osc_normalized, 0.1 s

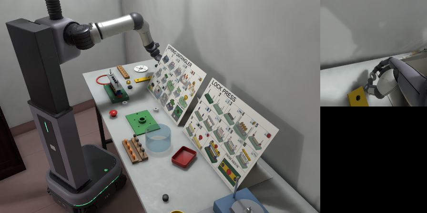R 564 -294 56, 16 0 -99, 0 -100 0, 9, tips 15 24 91, 15 52 92, 6 38 54, -8 36 48. Base. Camera -767 -1239 887, 66 49 -57, 59 -81 -2

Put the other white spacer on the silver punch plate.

[-0.094, 0.053, 0.069, 0.000, 0.000, 0.000, 1.00, 0.000, 0.000, 0.000, 0.000, 0.000, 0.000, 0.000, 0.000, 0.000, 0.000, 0.000, 0.000, 0.000, 0.000, 0.000]
